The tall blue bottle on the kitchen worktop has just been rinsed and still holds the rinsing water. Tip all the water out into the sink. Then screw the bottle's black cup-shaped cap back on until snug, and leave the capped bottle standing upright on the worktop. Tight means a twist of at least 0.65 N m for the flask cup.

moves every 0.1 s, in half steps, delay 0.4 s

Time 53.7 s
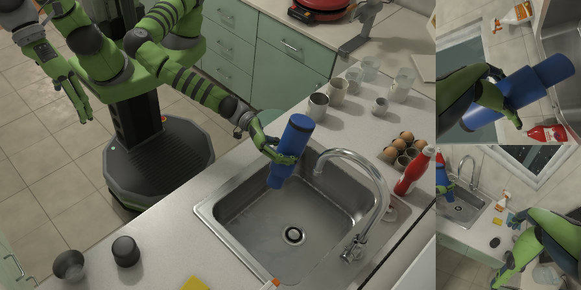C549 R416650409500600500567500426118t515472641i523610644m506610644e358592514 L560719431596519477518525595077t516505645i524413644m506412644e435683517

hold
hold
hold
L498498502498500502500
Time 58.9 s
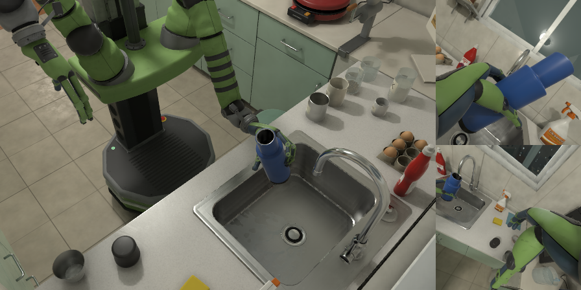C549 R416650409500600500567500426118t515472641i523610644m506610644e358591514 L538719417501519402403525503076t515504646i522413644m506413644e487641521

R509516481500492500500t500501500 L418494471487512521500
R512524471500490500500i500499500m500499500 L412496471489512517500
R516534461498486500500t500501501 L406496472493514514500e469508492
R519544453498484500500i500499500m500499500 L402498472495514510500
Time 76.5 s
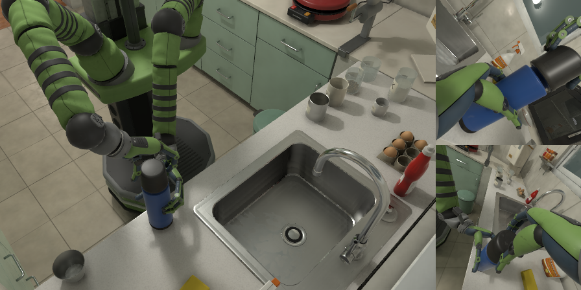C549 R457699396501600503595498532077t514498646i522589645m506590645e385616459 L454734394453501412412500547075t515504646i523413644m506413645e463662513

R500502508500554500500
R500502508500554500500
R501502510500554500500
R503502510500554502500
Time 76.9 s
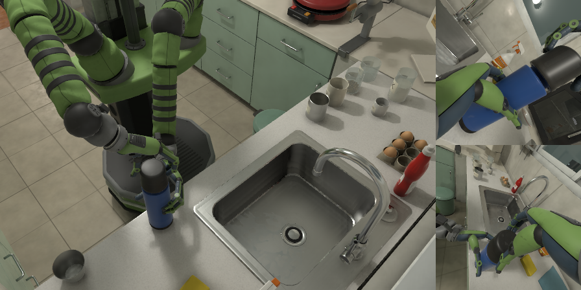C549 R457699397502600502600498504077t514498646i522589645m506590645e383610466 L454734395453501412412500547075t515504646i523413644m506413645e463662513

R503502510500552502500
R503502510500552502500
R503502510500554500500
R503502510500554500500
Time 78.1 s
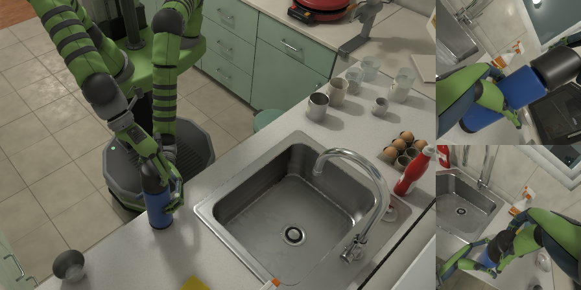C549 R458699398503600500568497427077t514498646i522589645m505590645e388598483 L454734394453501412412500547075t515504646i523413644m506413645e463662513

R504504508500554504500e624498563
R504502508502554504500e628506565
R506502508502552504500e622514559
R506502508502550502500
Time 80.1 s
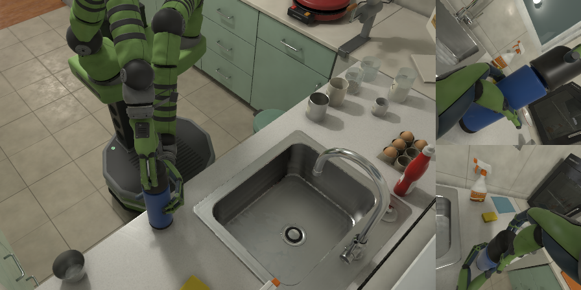C549 R459699398502600497503497400077t513498646i522589645m505590645e427598505 L454734394453501412412499547075t515503646i523413645m506413645e463662513

R508502506502550502500
R508502506502552500500
R506502506504554500500
R506502504504554500500
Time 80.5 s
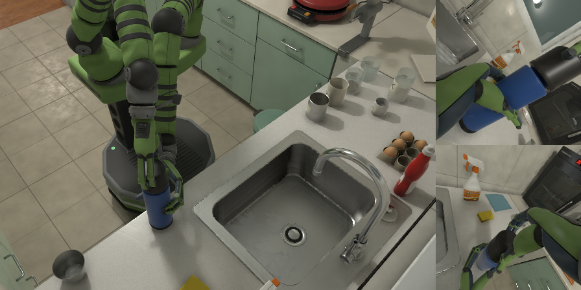C549 R460699398502600497487497401077t513498646i522589645m505590645e436602508 L454734394453501412412499547075t515503646i523413645m506413645e463662513

R506502504504554500500
R506502504502554500500
R506502504502554498500
R506502502502554498500
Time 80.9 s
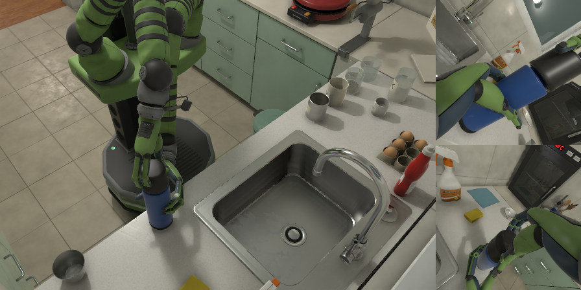C549 R460699398500600497460497408077t513498646i522589645m505590645e449610512 L454734394453501412412499547075t515503646i523413645m506413645e463662513

R508502502504554498500
R506502502504552498500e526540464
R506502502504552498500e509526453
R506502502502552498500e493512444
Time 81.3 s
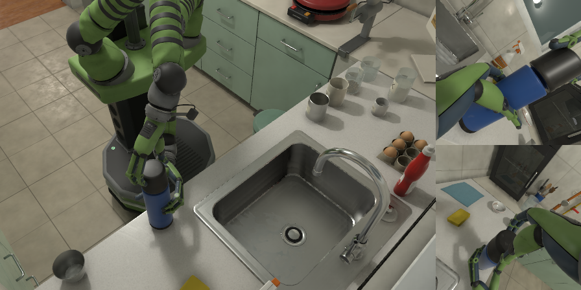C549 R460699397500600496435497424077t513498646i522589645m505590645e458618512 L454734394453501412412499547075t515503646i523413645m506413645e463662513

R506502502502554498500e486508439
R506502500502554498500e486512437
R506502500502554498500e486514435
R506502500502554498500
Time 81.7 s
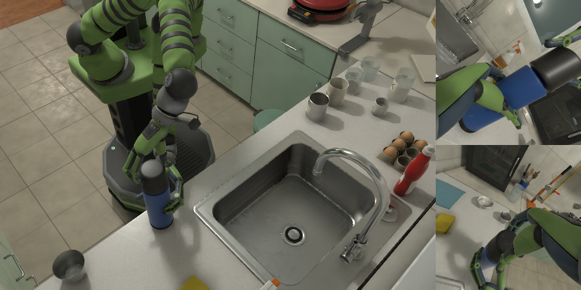C549 R460700397499600497417497445077t513498646i522589645m505590645e461623507 L454734394453501412412499547075t514503646i523413645m506413645e463662513

R506502500502554496500
R504502500502554496500e490528434
R504502500502554496500
R504502500502554496500
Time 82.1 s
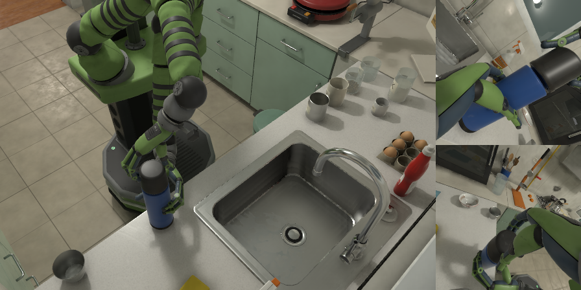C549 R460700396497600497404497471077t513498646i522589645m505590645e459625498 L454734394453501412412499547075t514503646i523413645m506412645e463662513

R504502500502552496500
R504502500502552496500
R502502500502552496500
R502502498500552496500
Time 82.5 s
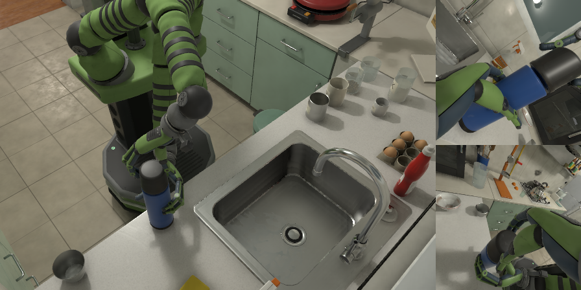C549 R460700396497600498400497500077t513498646i522589645m505590645e458630489 L454734394453501412412499547075t514503646i523413645m506412645e463662513

R502502500500550496500 Lt502475502
R502500500500540496500
R502500502500530496500
Lt502475504m500514497
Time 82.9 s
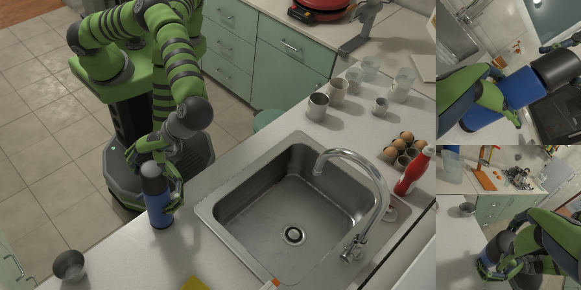C549 R460700395496600499404497528077t513498646i522589645m505590645e457636480 L454734394453501412412499547075t514503646i523413645m506412645e463662513

hold
R504500504500504498500
hold
Lt503475503i498528495
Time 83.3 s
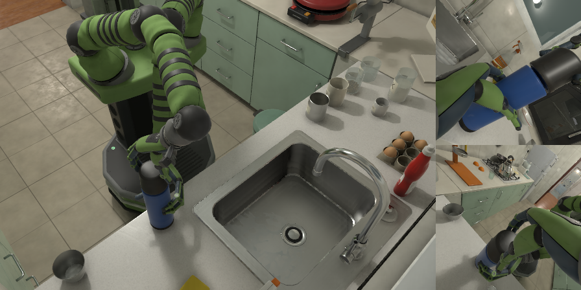C549 R460700395497600499411497545077t514498646i522589645m505590645e455639475 L454734394453501412412500547078t514505645i523413645m506412645e463662513

hold
Rt501513502i499487499m500494500
Rt500501500i500500501m500499500
Rt500499502i500501500m500501500
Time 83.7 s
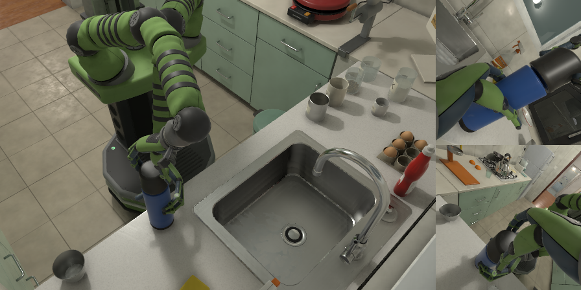C549 R460700395496600500412497547077t514498646i522589645m505590645e455640474 L454734394453501412412500547077t515504646i523413645m506412645e463662513

Rt500498500i500501500m500501500
R502500504t500500499i500501500m500501500
Rt500496498i500502500m500502500
Rt501488498i500510499m500512499
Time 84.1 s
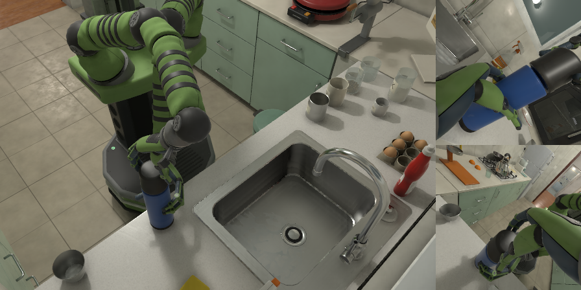C549 R460700395497600500412497547080t513497647i522592645m505592645e455640474 L454734394453501412412500547077t515505645i523413645m506412645e462662513

Rt502483497i500512498m501514498
R500498504t501486497i500508499m501508499
Rm500501500
Rt500498499i501499500m500498500
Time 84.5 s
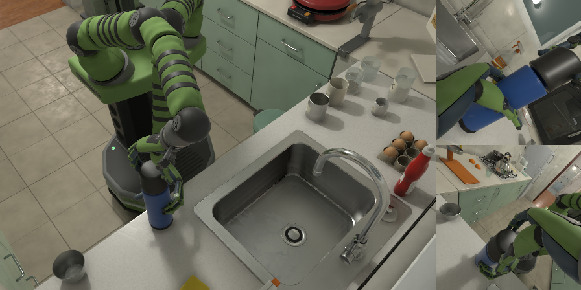C549 R460700395497600500412498547089t514492646i522596645m505597645e455640474 L454734394453501412412500547077t515505645i523413645m506412645e462662513

hold
hold
hold
R500498504500498500500
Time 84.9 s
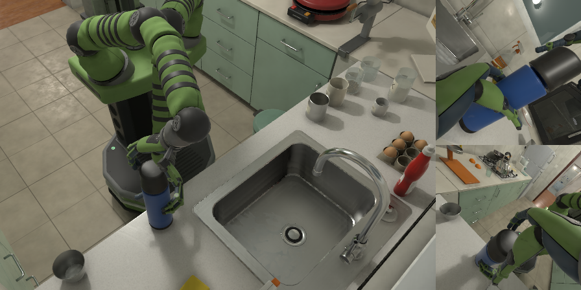C549 R460700395497600499412498547110t515479643i523604644m506604644e455640474 L454734394453501411411500547077t515505645i523413645m506412645e462662513

R500498504500496500500
R500496504500492500500
R500496504500486500500
R500496506500478500500
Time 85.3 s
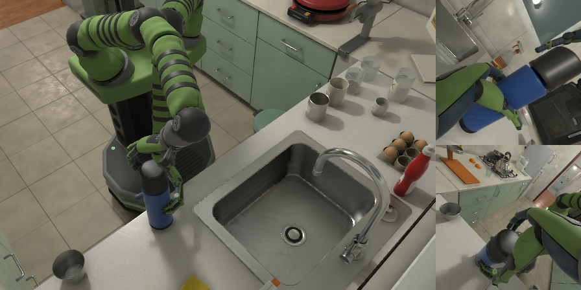C549 R460700395497600499412498547110t515479643i523603644m506604644e455640474 L454734394454501411411500546077t515505645i523413645m506412645e462662513

R500498506500470500500
R502498508500464500500
R500498508498456500500
R502496508498452500500 Lt501474504
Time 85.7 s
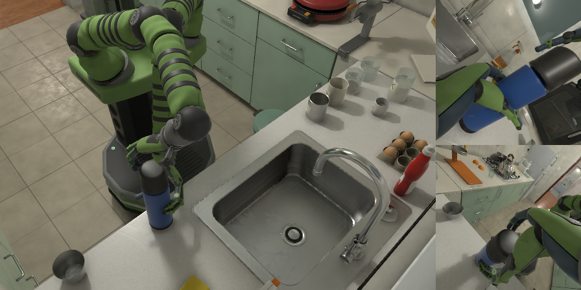C549 R460700395498600500409498541110t515479643i523603644m506604644e456639476 L454734394454501411411500546077t515505645i523413645m506412645e462662513

R501496510498448500500
R501496510500448500500
R500496508500446500500
R500498508500448500500
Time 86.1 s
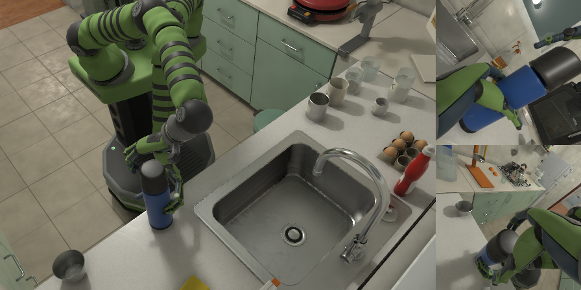C549 R461700395498600499402498520110t515479643i523603644m506604644e457634482 L454734394454501411411500546077t515505645i523413645m506412645e462662513

R500498508498448502500
R498498508498448502500
R501498510498446502500
R500498508498446502500
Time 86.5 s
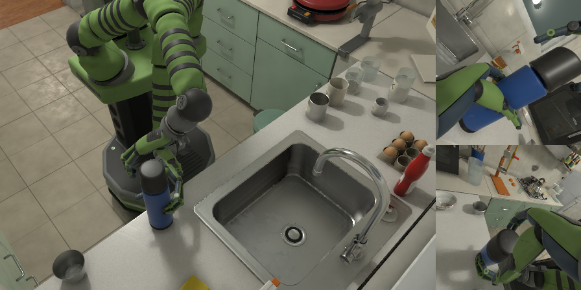C549 R461700396499600499400499491110t515479643i523603644m506604644e457627490 L454734394453501411411500547076t515504646i523413645m506412645e462663513

R500498508498446502500
R498498508498448502500
R499500510498448502500
R499500510498448502500
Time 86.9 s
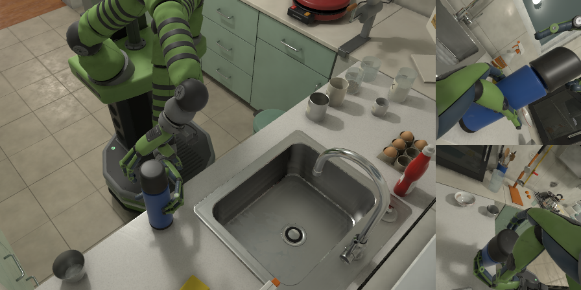C549 R461700397498600498407498463110t515479643i523603644m506604644e455621497 L454734394454501411411500546076t515504646i523413645m506412645e462663513

R499500510498448502500
R496498508498448502500
R496498508496448502500
R494498506496448502500
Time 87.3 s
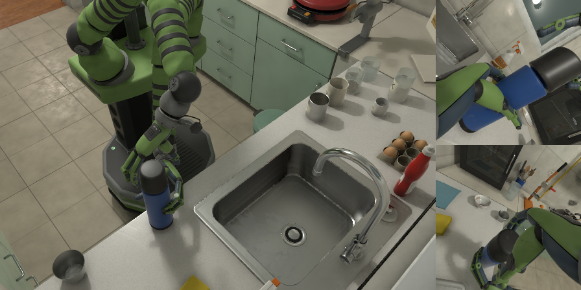C549 R461701397498600497422496438110t515479643i523603644m506604644e451615503 L454734394453501411411500547076t515504646i523413645m506412645e462663513

R496500508496448502500 Lt502474503
R496502506496448502500
R496502508496446500500
R496502506496446500500
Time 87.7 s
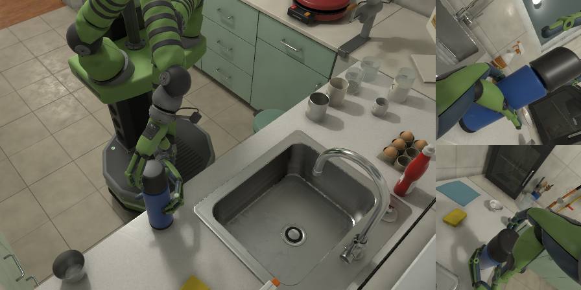C549 R460701398498600495443494418110t515479643i523603644m506604644e445609507 L454734394453501411411500547076t515504646i523413645m506412645e462663513

R494500506496448500500
R496500506496448500500
R496498506496448500500
R496500506496448500500
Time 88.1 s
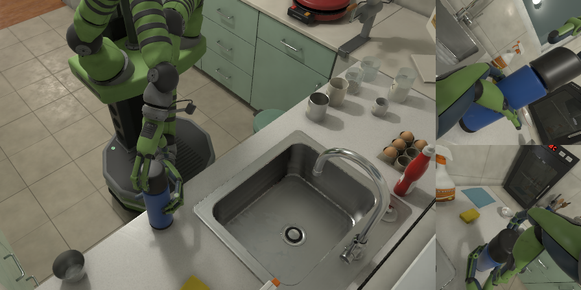C549 R460701398498600493469492405110t515479643i523603644m506604644e438603508 L454734394454501411411500546077t514505645i523413645m506412645e462663513

R494500504496448500500
R494500504496448500500
R494500504496446498500
R492500502498448498500
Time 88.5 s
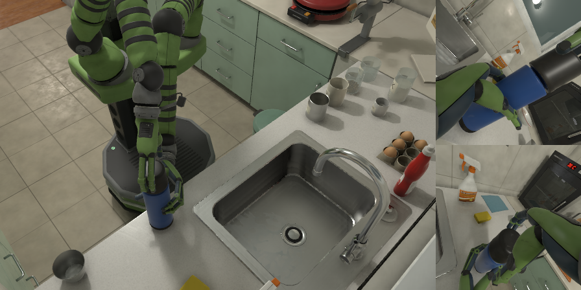C549 R460702399500600490497490401110t515479643i523603644m506604644e428598506 L454734394454501411411500546077t514505645i523413645m506412645e462663513

R494500502498448498500
R494500502498450498500
R494498504498456498500
R496496504498462498500
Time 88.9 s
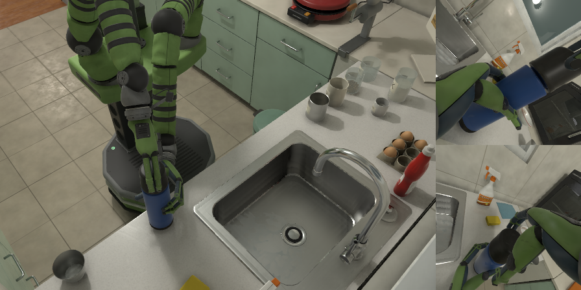C549 R459703399503599489526489404110t515479643i523603644m506604644e415595500 L454734394454501411411500546077t514505645i523413645m506412645e462663513

R496494502498468498500
R496494502498470498500
R496496502498474498500
R496496502500476498500e438518464
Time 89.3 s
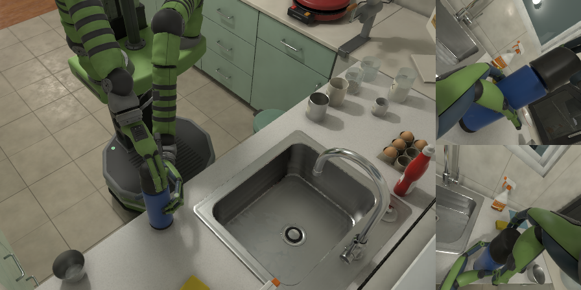C549 R458703399506599489549488414110t515479643i523603644m506604644e398595491 L454734394454501411411500546077t514505645i523413645m506412645e462662513

R498498504500476498500
R500498504500476498500
R500498502498476498500
R498496502498476498500
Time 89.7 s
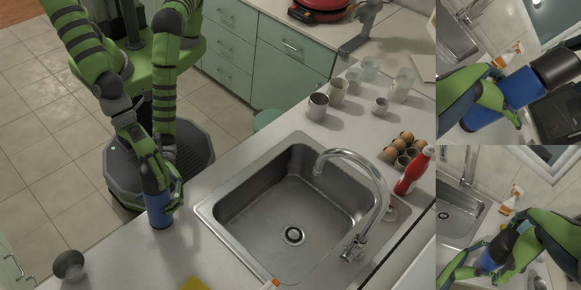C549 R458703398508599489561487422110t515479643i523603644m506604644e386597484 L454734394454501411411500546077t514505645i523413645m506412645e462662513

R498496502500476500500
R498496502500472500500e456528467
R498498500500466500500
R498498500500464498500
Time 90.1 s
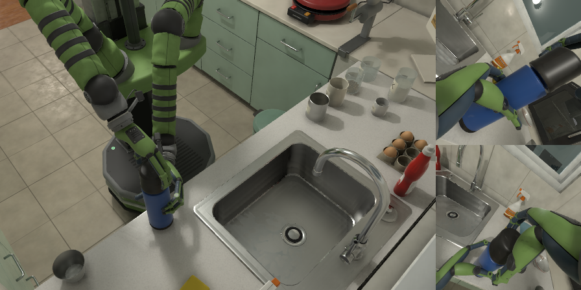C549 R458703398510599490571486431110t515479643i523603644m506604644e378600479 L454734394454501411411500546077t514505645i523413645m506412645e462662513

R498496500500472498500 Lt503472504
hold
hold
hold
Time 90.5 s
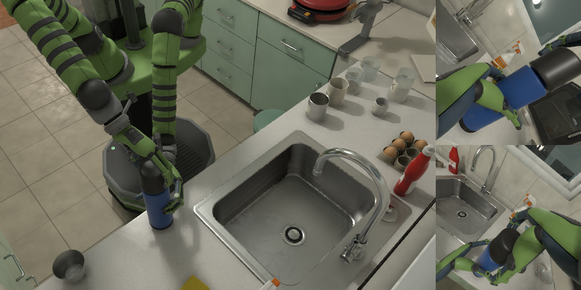C549 R457703398511599492581486444110t515479643i523603644m506604644e370605474 L454734394454501411411500546077t514505645i523413645m506412645e462663513

R500498504500498500500
R500498502
hold
hold
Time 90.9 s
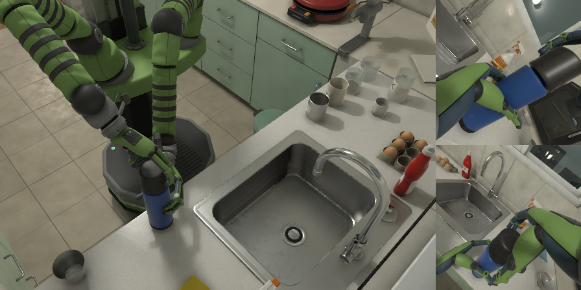C549 R457703398512599493585486449110t515479643i523603644m506604644e367607472 L454734394454501411411500546075t515503646i523413645m506412645e462663513

R500498502500484500500e489514483
R498498502500468500500
R496498498500454500500
R496496496500450498500
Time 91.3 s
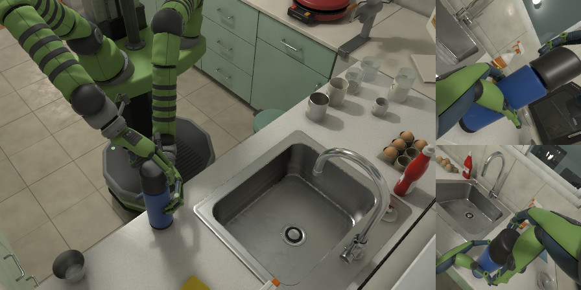C549 R457703398512599493585486450110t515479643i523603644m506604644e367607472 L454734394454501411411500546075t515503646i523413645m506412645e462663513

R496496496500448498500
R498496498500448498500
R498498498500446500500
R498498496500446500500
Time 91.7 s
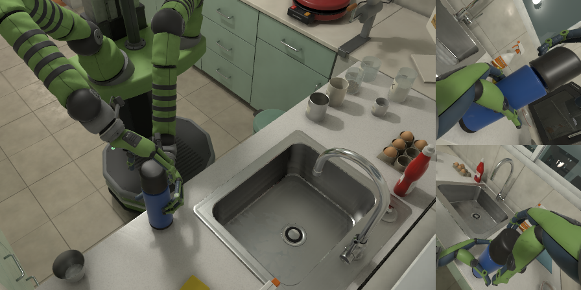C549 R457703398513599495594486468110t515479643i523603644m506604644e363612467 L454734394454501411411500546075t515503646i523413645m506412645e462663513

R498498496500448500500
R500498496500448500500
R500498498500448500500
R502498498500448500500
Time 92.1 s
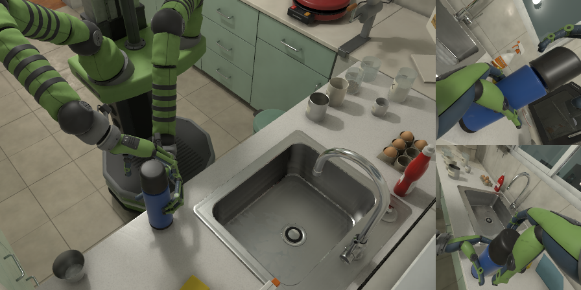C549 R457703397514599499599486496110t515479643i523603644m506604644e360621459 L454734394454501411411500546075t515503646i523413645m506412645e462662513

R500498496500448500500
R502498498500448500500
R502498498500446500500
R504498500500448500500
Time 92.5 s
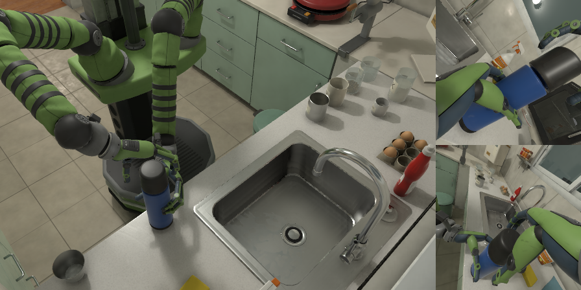C549 R456703396514599503596486525110t515479643i523603644m506604644e361630452 L454734394454501411411500546075t515503646i523413645m506412645e462662513

R502498500500452502500
R502496500500456502500
R502498500500464502500 Lt501474503m500514496
R502498502500470500500
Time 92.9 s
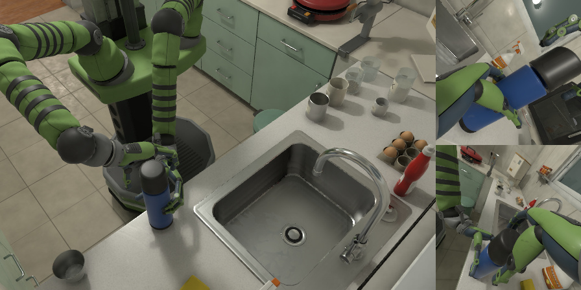C549 R457703396513599507585485551110t515479643i523603644m506604644e367638445 L454734394454501411411500546075t515503646i523413645m506412645e462662513

R502498502500480500500
R500496502500486500500
hold
R500498504
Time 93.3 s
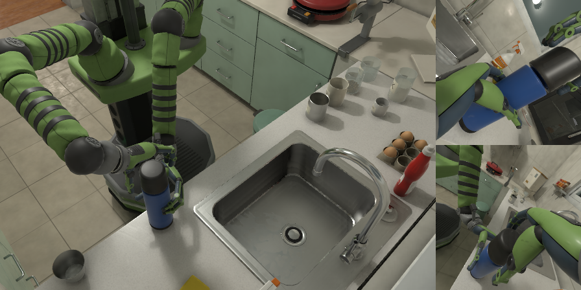C549 R457703395511599510572485568110t515479643i523603644m506604644e374644441 L454734394454501411411500546075t515503646i523413645m506412645e462662513

R500498504
hold
hold
Rt500503500i500497500m500497500
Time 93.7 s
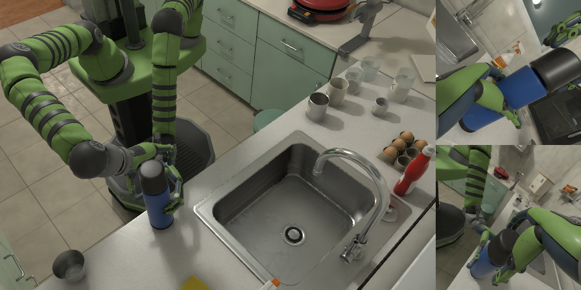C549 R457703395510599511567485572110t515479643i523603644m506604644e376645440 L454734394454501411411500546075t514503646i523413645m506412645e462662513

Rt500505500i500494500m500495500
Rt500505500m500495500
Rt500504502i500494500m500495500
Rt500504501i500494500m500495500
